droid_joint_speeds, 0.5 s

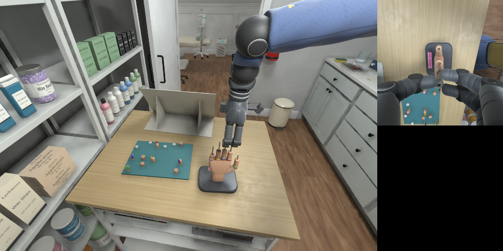R joints 126 39 -118 126 -69 21 3, 611 -169 1130, -2 3 -100, -99 16 2, 6, tips 0 -17 159, 15 9 158, -15 14 161. Torso joints 740. Camera 143 -9 1569, 79 -2 -61, -3 -100 0

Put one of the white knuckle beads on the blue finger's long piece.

[-0.06, -0.01, -0.05, 0.01, 0.05, -0.08, 0.01, 1.00, 0.000, 0.000, 0.000, 0.000, 0.000, 0.000, 0.000, 0.000, 0.000, -0.001]
